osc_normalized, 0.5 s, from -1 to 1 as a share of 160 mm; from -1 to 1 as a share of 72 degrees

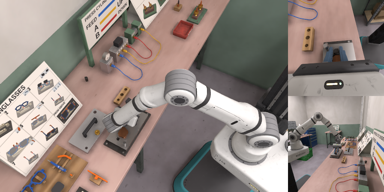R 256 -495 46, -69 -17 -71, -24 97 0, 21. Base. Camera 692 -7 1177, -40 -38 -83, -69 73 0

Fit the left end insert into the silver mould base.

[0.001, -0.005, 0.203, 0.000, -0.005, 0.011, 0.62, 0.000, 0.000, 0.000]
